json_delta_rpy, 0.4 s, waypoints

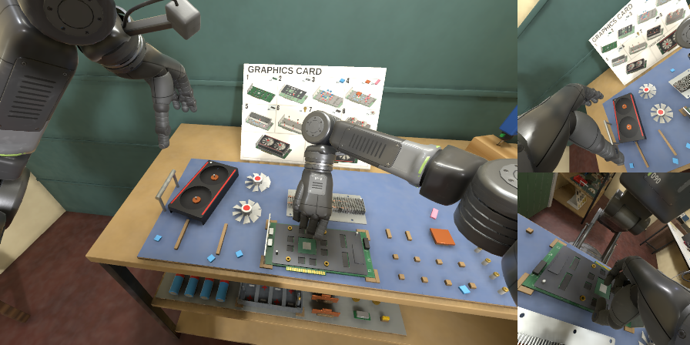R 477 -63 51, -4 -2 -100, -99 10 4, 13, tips 17 27 106, 18 66 108, 6 44 74, -10 40 66, -21 39 60. L 488 209 303, 0 0 -100, -100 0 0, 96, tips 15 12 123, 21 -106 124, 4 -106 125, -13 -107 122, -28 -104 102. Base. Camera 148 14 515, 73 12 -68, 14 -99 -2

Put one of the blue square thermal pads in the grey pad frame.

{"right": {"position": {"x": -34.0, "y": 86.6, "z": 10.0}, "rotation": {"roll": 0.7, "pitch": -1.3, "yaw": -22.1}, "thumb": {"thumb_x": 0.1, "thumb_y": 0.3, "thumb_z": 0.0}, "index": {"index_x": -0.2, "index_y": -1.9, "index_z": -0.6}, "middle": {"middle_x": 0.0, "middle_y": 0.0, "middle_z": 0.1}, "ring": {"ring_x": -0.1, "ring_y": 0.8, "ring_z": -0.7}, "little": {"little_x": 0.0, "little_y": 0.0, "little_z": -1.0}}, "left": {"position": {"x": 0.1, "y": -0.5, "z": 0.0}, "rotation": {"roll": 0.0, "pitch": -0.1, "yaw": 0.0}}, "base": {"forward": -0.3, "left": 0.0, "turn_left": 0.0}}
